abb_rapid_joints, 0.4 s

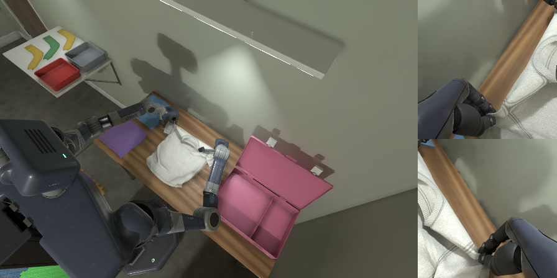R joints 36 49 -68 63 52 -49 -11, 630 -170 65, 3 2 -100, 88 47 4, 0, tips 16 40 125, 22 51 126, 8 49 126, -13 47 121, -27 49 109. L joints 36 51 -71 64 52 -48 -8, 630 162 66, 3 -2 -100, -88 47 -4, 0, tips 15 -39 125, 22 -51 126, 2 -48 125, -13 -47 122, -27 -49 109. Torso joints 605. Base. Camera 126 -399 1161, 43 25 -87, 59 -81 6
T_ROB_R: MoveAbsJ [36.0,49.4,-67.6,63.5,51.6,-49.3,-11.1], vmax, fine, tool0;
T_ROB_R: g_MoveTo 0.0;
T_ROB_R: Set_thumb [16.1,40.0,124.6];
T_ROB_R: Set_index [22.2,50.7,125.8];
T_ROB_R: Set_middle [7.9,48.9,125.9];
T_ROB_R: Set_ring [-12.9,47.4,121.2];
T_ROB_R: Set_little [-27.2,48.6,109.3];
T_ROB_L: MoveAbsJ [35.9,50.8,-70.6,63.7,52.4,-48.0,-8.3], vmax, fine, tool0;
T_ROB_L: g_MoveTo 0.0;
T_ROB_L: Set_thumb [14.6,-39.4,124.8];
T_ROB_L: Set_index [21.5,-50.7,125.8];
T_ROB_L: Set_middle [2.0,-48.2,125.0];
T_ROB_L: Set_ring [-12.8,-46.6,121.8];
T_ROB_L: Set_little [-27.2,-49.2,109.1];
Set_torso [605.4];
Set_base [0.0,0.0,0.0];

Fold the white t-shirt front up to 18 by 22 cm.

T_ROB_R: MoveAbsJ [29.4,51.8,-67.1,50.9,56.9,-42.9,-16.2], vmax, fine, tool0;
T_ROB_R: Set_thumb [19.8,75.5,105.2];
T_ROB_R: Set_index [18.8,28.4,114.7];
T_ROB_R: Set_middle [5.4,38.8,120.3];
T_ROB_R: Set_ring [-12.8,47.2,121.1];
T_ROB_R: Set_little [-27.1,48.6,109.4];
T_ROB_L: MoveAbsJ [28.8,52.2,-68.2,50.9,57.1,-42.3,-14.7], vmax, fine, tool0;
T_ROB_L: g_MoveTo 0.5;
T_ROB_L: Set_thumb [19.3,-75.0,106.2];
T_ROB_L: Set_index [18.5,-28.0,114.9];
T_ROB_L: Set_middle [4.6,-38.8,119.8];
T_ROB_L: Set_ring [-12.7,-47.3,121.8];
T_ROB_L: Set_little [-27.6,-49.6,109.1];
Set_torso [603.5];
Set_base [0.0,-0.1,0.0];
